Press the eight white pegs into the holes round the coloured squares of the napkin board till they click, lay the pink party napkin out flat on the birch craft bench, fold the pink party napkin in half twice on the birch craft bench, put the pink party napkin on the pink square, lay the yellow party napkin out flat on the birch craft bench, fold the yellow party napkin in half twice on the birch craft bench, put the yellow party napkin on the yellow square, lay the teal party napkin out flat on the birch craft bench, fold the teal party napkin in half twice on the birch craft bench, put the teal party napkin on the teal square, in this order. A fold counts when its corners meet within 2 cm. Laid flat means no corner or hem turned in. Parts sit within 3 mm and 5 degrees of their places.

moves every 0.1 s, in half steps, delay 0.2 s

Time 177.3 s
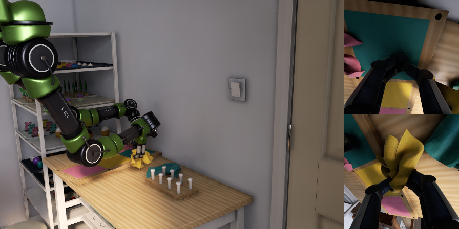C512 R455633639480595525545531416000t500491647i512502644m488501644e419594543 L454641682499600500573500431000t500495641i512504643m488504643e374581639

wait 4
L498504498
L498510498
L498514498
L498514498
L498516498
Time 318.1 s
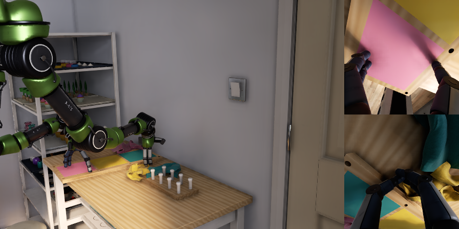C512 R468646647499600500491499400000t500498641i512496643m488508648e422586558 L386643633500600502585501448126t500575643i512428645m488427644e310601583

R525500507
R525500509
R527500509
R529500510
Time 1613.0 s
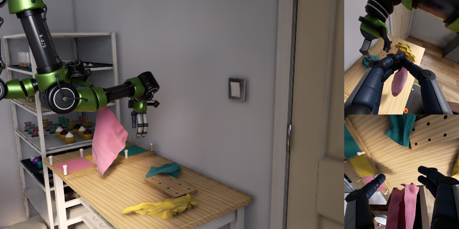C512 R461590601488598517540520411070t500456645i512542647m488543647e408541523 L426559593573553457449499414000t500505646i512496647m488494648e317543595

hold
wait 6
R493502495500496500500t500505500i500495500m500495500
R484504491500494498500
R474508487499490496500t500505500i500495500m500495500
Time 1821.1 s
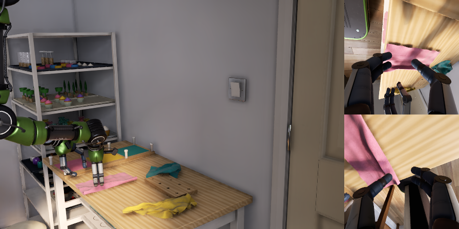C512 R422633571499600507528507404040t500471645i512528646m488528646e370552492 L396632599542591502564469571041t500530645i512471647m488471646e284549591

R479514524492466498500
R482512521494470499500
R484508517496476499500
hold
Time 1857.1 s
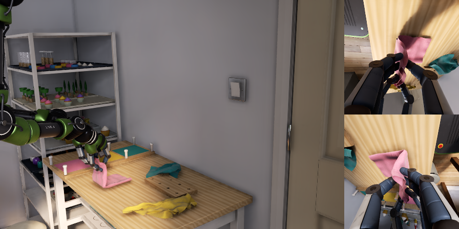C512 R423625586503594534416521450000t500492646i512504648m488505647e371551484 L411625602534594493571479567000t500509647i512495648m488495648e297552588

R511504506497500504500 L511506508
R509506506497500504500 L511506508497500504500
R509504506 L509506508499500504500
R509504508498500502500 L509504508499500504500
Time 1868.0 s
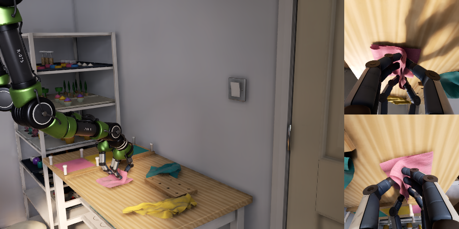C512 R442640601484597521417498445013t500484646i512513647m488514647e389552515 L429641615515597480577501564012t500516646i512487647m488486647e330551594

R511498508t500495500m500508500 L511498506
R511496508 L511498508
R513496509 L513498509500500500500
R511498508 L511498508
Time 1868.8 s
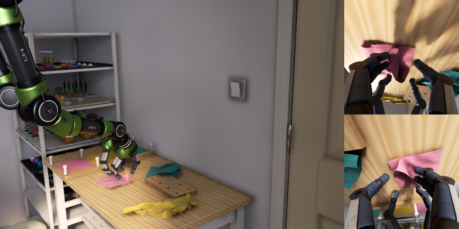C512 R445640604484597521417498445053t500464646i512534647m488534647e392550519 L433641618515597479577501564052t500535646i512466647m488466647e335550596

hold
hold
hold
hold
R496498497 L496500497
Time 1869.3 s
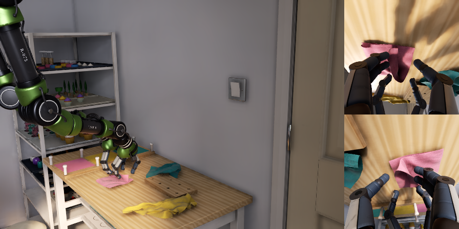C512 R446640604484597521417498445053t500465646i512534647m488534647e393550519 L433641618515597479577501564052t500535646i512466647m488466647e335550596

R493498495 L493500495
R491500492 L489500492
R489500492 L487498491
R489502492 L485500491
R489504494 L485502491
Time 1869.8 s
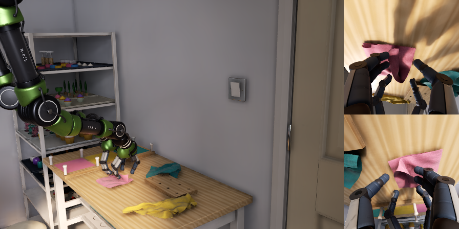C512 R445640603484597521417498445053t500464646i512534647m488534647e392551518 L432641618515597479577501564052t500535646i512466647m488466647e334550595

R491508494 L487506491
R495510497 L491510494
R500510500 L498510500
R504508503 L504510503
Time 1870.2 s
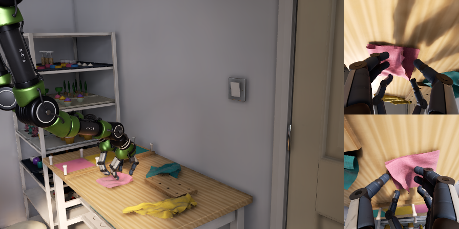C512 R444641602484597521417498445053t500465646i512534647m488534647e391551517 L430641616515597480577501564052t500535646i512466647m488466647e332551595

R507506504 L509504506
R507502504 L511502506
R509498506 L511498506
R509498506 L511498506
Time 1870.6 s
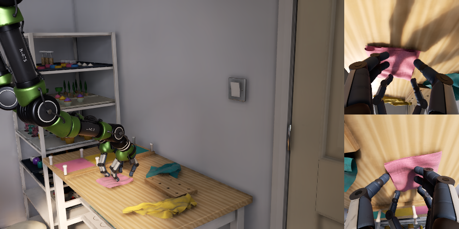C512 R444642603484597521417498445053t500465646i512534647m488534647e392551519 L430643617515597479577501564052t500535646i512466647m488466647e334551595

R509498508 L511498508
R509498506 L511500508
R509498506 L511500508
R509500506 L511498508
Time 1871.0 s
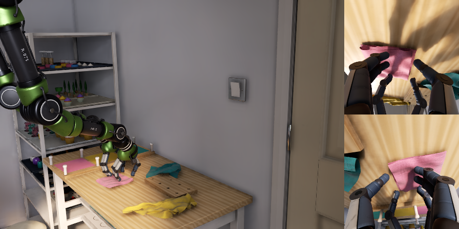C512 R446642604484597521417498445053t500465646i512534647m488534647e394550520 L433643618515597479577501564052t500535646i512466647m488466647e336550596

R507500505 L511498506
R505498503 L507498505
R502498500
hold
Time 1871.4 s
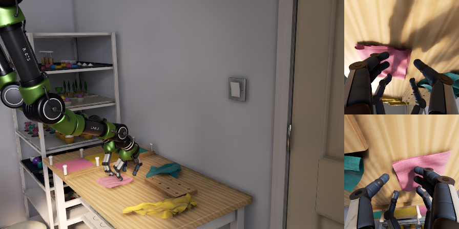C512 R447642605484597521417498445053t500465646i512534647m488534647e395549522 L435643619515597479577501564052t500535646i512466647m488466647e339549597

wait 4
L498498498
hold
hold
R498486500 L498488498
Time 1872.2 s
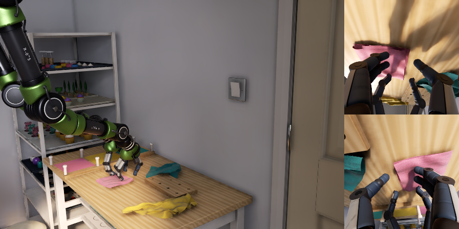C512 R448642605484597521417498445053t500465646i512534647m488534647e395549522 L435643620515597479577501564052t500535646i512466647m488466647e339549597

R498474500 L496476499
R497462493500502498500 L493466507498498500500
R495456483 L485464513496496499500
R496458471500506498500 L477468524493492496500
R494464458502508498500 L469478531489490496500
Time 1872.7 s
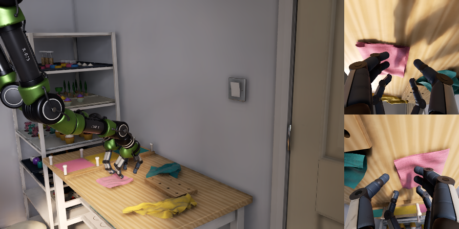C512 R448639605484597521417498445053t500465646i512534647m488534647e394550521 L435640620515597479577501564052t500535646i512466647m488466647e337550597

R495468452503510496500 L466484536487488495500
R496470450503510496500 L466488536487488495500
R496474456503510496500 L469490533489488496500
R496480467500508498500 L477492526491490496500
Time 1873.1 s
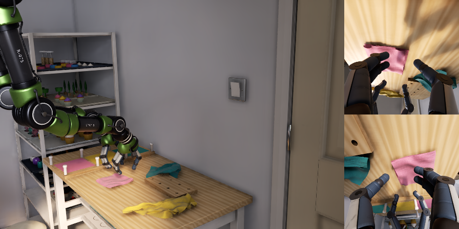C512 R447633599486597522414500448053t500465646i512534647m488534647e389552513 L431636625519595475574504568052t500535646i512466647m488466647e332551597

R498488479 L485494515
R498494489500502500500
hold
hold
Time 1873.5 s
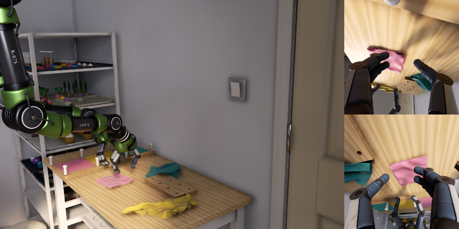C512 R447629593489597524412501453053t500465646i512534647m488534647e385553508 L427634629522593470570506572052t500535646i512466647m488466647e329551597

hold
R504492489496506497500 L498498489504502503500t500497499i500503499m500503499
R511486478493512496500 L498496479507502505500t500488497i500509498m500509498
R520478461489520494500 L497494465511504506500t500495499i500504499m500504499
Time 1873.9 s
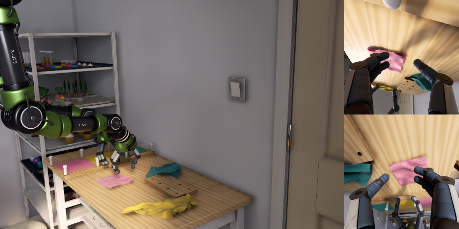C512 R447629593489597524412502453053t500465646i512534647m488534647e384553507 L426634629522593470569506572052t500535646i512466647m488466647e329551597

R528474451485526493500 L496494456513504507500t500487497i500510498m500510498
R532472443483530493500 L496492450515506509500t500505502i500498501m500497501
R534472441483530493500 L496492448516506509500i500497501
R534472441481530492500 L494492448516506509500t500508502
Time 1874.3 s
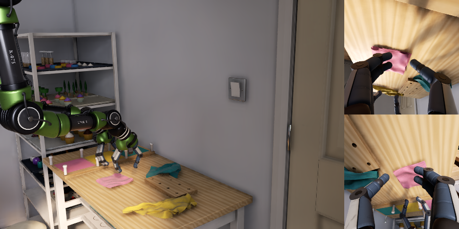C512 R451626587495598518407502463053t500465646i512534647m488534647e383553506 L426634624518595476571505570034t500525643i512474645m488474645e328552595

R534472443481530492500 L494494448516506509500
R532472443483532493500 L493496452514504511500
R530472441487532493500 L492500456512504511500
R527474438493534496500 L494502460510504510500
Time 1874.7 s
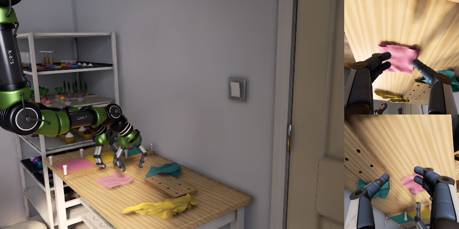C512 R457621577501600509402503480053t500465646i512534647m488534647e382553505 L425633616512598484573502568045t500532646i512470647m488469646e326552593

R523478437496534497500 L495504464506504509500
R519480436500536498500 L496506469504504509500
R517482436502536500500 L496506471502504509500
R517480436502536500500 L496506471504504509500
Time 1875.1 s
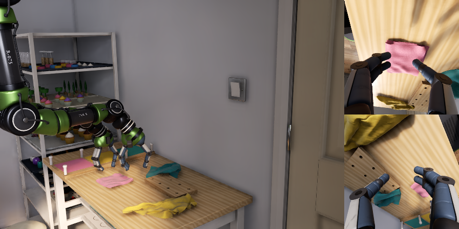C512 R462617567504600504400504499053t500465646i512534647m488534647e381553503 L424633609505599490574503567046t500532646i512469647m488469646e326552591

R518480438502536500500 L496506471503504507500
R518480438502536500500 L494508470503504507500
R518480438502536498500 L491508472502504509500
R516480440502536498500 L491510472504504509500
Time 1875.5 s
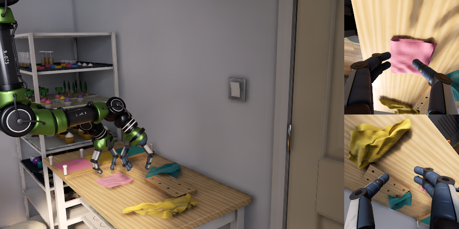C512 R465614556505600505402504520053t500465646i512534647m488534647e380553501 L424635605501600492576505565046t500532646i512469647m488469646e328552591

R516478442502534498500 L493508472504502509500
R514480450502530500500 L494508476503502507500
R510484461500524500500 L498504481501502504500
R505490476
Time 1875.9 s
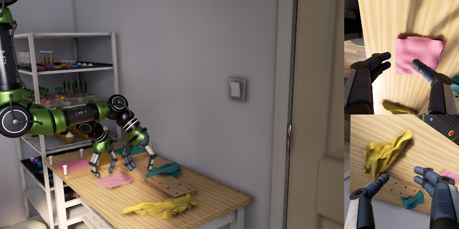C512 R469611546507600506408504540053t500465646i512534647m488534647e378553500 L423637600495600494576508564046t500532646i512469647m488469646e330552590

hold
R499498496500502500500 L498500500500500502500
L498500500
hold
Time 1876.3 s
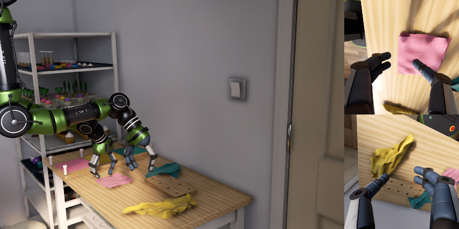C512 R470610542507600505412504547053t500465646i512534647m488534647e378553500 L423637598494600494577509563046t500532646i512469647m488469646e331551589

hold
L498502500
L498506500
L498510498
L498512498
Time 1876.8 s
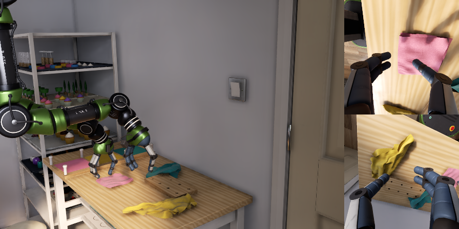C512 R470610542507600505412503548053t500465646i512534647m488534647e378553500 L423637598493600494577509563046t500532646i512469647m488469646e331551589

L498512498
L498514498
L498514498500500498500
L498514500
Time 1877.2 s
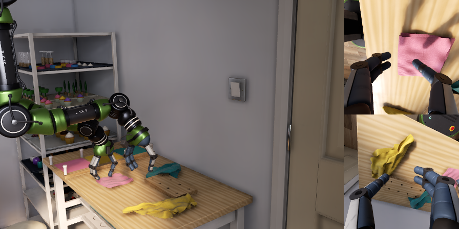C512 R470610542507600505412503548053t500465646i512534647m488534647e378553500 L423639598493600494577509563046t500532646i512469647m488469646e332551589

L498514500
L498512500
L500512498
L498512500
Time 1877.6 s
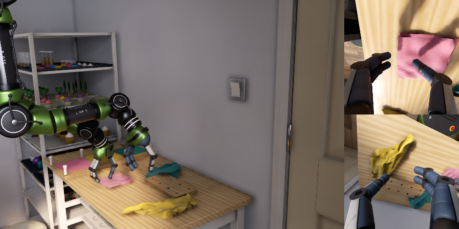C512 R470610542507600505412503548053t500465646i512534647m488534647e378553500 L423642598493600494577509563046t500532646i512469647m488469646e333551589

L498512500
L496512501
hold
L498504500
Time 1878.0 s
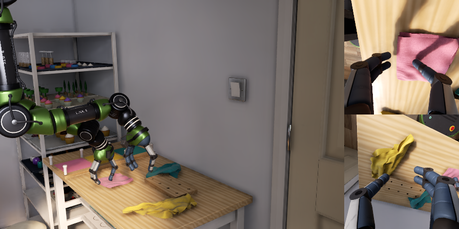C512 R470610542507600505412503548053t500465646i512534647m488534647e378553500 L423644597493600494577509563046t500532646i512469647m488469646e334551589

hold
hold
hold
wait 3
L496502499
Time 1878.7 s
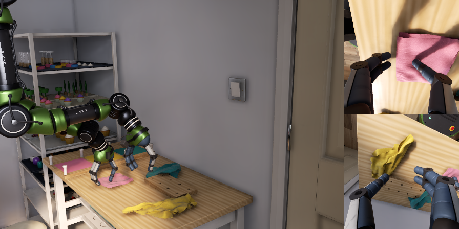C512 R470610542507600505412503548053t500465646i512534647m488534647e378553500 L423645598494600494577508563045t500532645i512469647m488469646e335551589

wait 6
Lt500501501
hold
hold
L494504499t500502500
L491504496
L485502491
L480502488500500502500
L476500485
L475500483t500499500
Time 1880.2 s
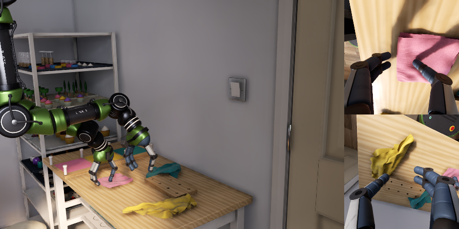C512 R470610542507600505412503548053t500465646i512534647m488534647e378553500 L422645597494600495577508563047t500533645i512469647m488469646e334551589

L475500483
L475500483t500498500
L474500485
L477500483
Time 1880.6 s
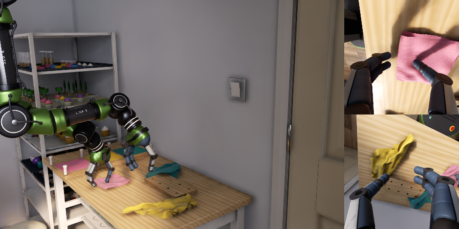C512 R470610542507600505412503548053t500465646i512534647m488534647e378553500 L419645595494600495577508563047t500534646i512469647m488469646e330552589

L477500483
L477500483t500499500
L476500485
L476500485t500499500
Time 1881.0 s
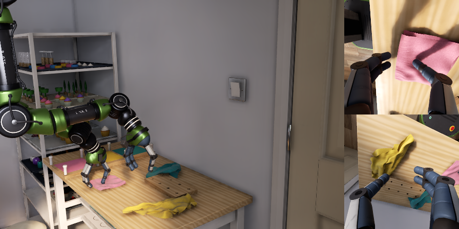C512 R470610542507600505412503548053t500465646i512534647m488534647e378553500 L415645592493600495577509563046t500533646i512469647m488469646e326552588

L476500485
L477500483
L477500483t500499500
L477500483
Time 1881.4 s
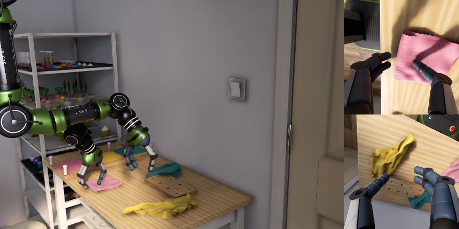C512 R470610542507600505412503548053t500465646i512534647m488534647e378553500 L411645589493600495577509563046t500532646i512469647m488469646e323553588

L476500485
L476500485
L478500486
L482500486
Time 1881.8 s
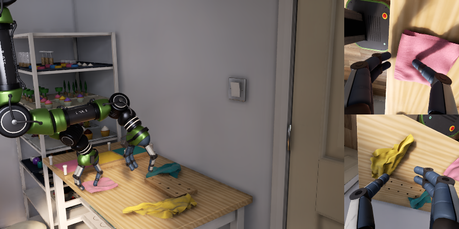C512 R470610542507600505412503548053t500465646i512534647m488534647e378553500 L408645587493600495577509563045t500532646i512469647m488469646e320553588

L487500491
hold
hold
hold
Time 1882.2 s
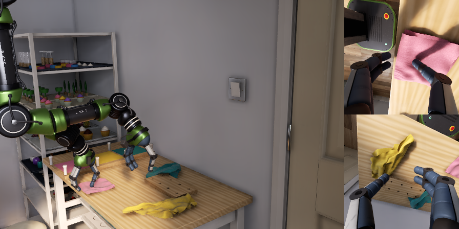C512 R470610542507600505412503548053t500465646i512534647m488534647e378553500 L405645585493600495577509563045t500532646i512469647m488469646e317553588

hold
L496502497502500498500
L496504497505500495500
L496504497508500491500
L495504497508500489500
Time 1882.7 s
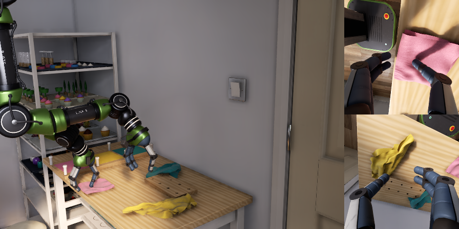C512 R470610542507600505412503548053t500465646i512534647m488534647e378553500 L405645584494600495577508564045t500532646i512469647m488469646e317553588

L495504495511500488500t500501500
L497504495511500486500
L497504495511500486500
L496502497511500484500
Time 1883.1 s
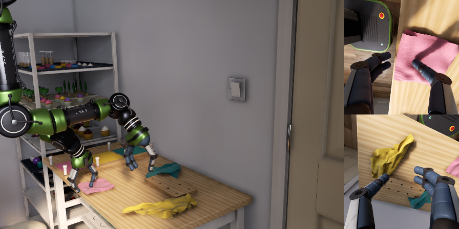C512 R470610542507600505412503548053t500465646i512534647m488534647e378553500 L404646584500600501577500564045t500532645i512469647m488469646e315553589

L496504497511500484500
L495506497511500486500
L496506497511500486500
L496508497513500486500
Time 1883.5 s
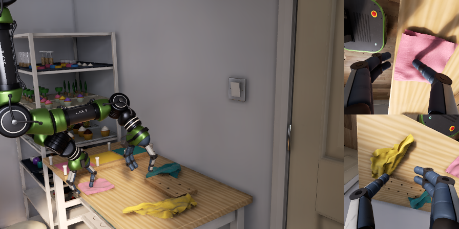C512 R470610542507600505412503548053t500465646i512534647m488534647e378553500 L404647584509599507576488563046t500532645i512469647m488469646e312553589

L496508497513500486500
L496508499511500486500
L496508499511500486500
L496506499511500486500t500499500
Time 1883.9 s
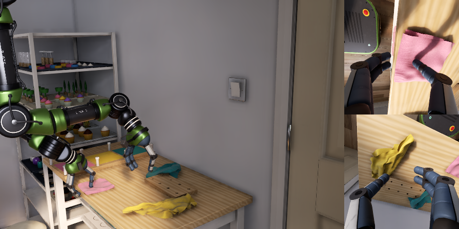C512 R470610542507600505412503548053t500465646i512534647m488534647e378553500 L404648583516598515575478562046t500533645i512469647m488469646e312553589

L496504497511500488500
L496502497508500489500
hold
hold
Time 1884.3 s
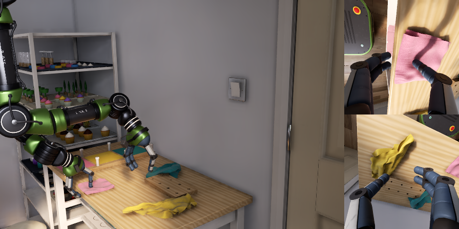C512 R470610542507600505412503548053t500465646i512534647m488534647e378553500 L404649583524595521573468561046t500532645i512469647m488469646e312553589

L498500500
hold
hold
hold
L498502500
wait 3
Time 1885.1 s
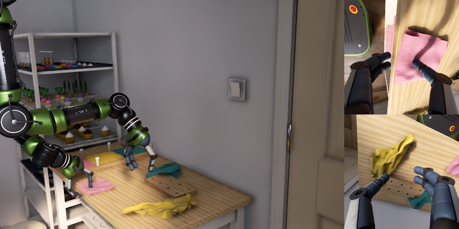C512 R470610542507600505412503548053t500465646i512534647m488534647e378553500 L404649583526594522572466560046t500532645i512469647m488469646e312553589

hold
Lt500495500i500505500m500505500
L496500499500500498500
L494500499503500496500i500505500
L490500498503500495500t500495500i500504500m500504500
L490500498505502493500t500499500i500501500m500501500
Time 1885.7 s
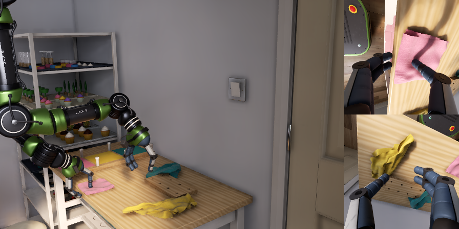C512 R470610542507600505412503548053t500465646i512534647m488534647e378553500 L404649583527594522572465560040t500530646i512473647m488473646e312553589

L490500498t500491498i500507499m500507499
L492500498503500496500t500496500i500501500m500501500
L496502499t500490497i500507498m500507498
L498502500500500498500t500500501i500498501m500499501
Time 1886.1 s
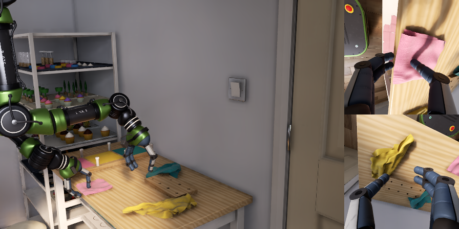C512 R470610542507600505412503548053t500465646i512534647m488534647e378553500 L403649583530592525571461558031t500526645i512477646m488477646e311553590

L498502500
Li500497501m500497501
Lt500502501
hold
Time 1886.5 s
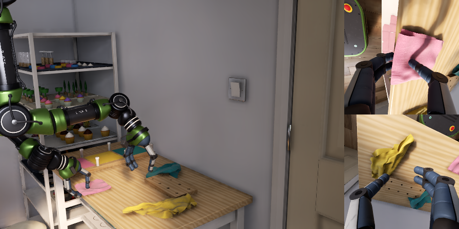C512 R470610542507600505412503548053t500465646i512534647m488534647e378553500 L403649583531592525571460558029t500524645i512477647m488477647e311553590

hold
Lt500495500i500505500m500505500
L496502499502500498500t500495500
L494502499503500496500i500505500m500505500
L493502496505500495500t500498500i500501500m500501500
L493502496505500495500t500493498i500505499m500505499
